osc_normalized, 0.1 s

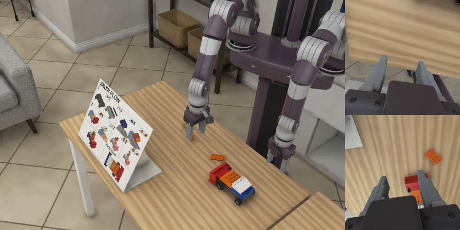R 464 -202 188, 1 1 -100, -93 38 0, 56. L 369 122 92, 0 0 -100, -38 -93 0, 56. Base. Camera 1451 225 1159, -68 -37 -63, -49 87 1

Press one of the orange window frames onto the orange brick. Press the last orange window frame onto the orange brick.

[-0.003, -0.013, -0.006, 0.000, 0.000, 0.000, -0.19, 0.001, 0.001, -0.002, 0.000, 0.000, 0.000, -0.20, 0.000, 0.000, 0.000]
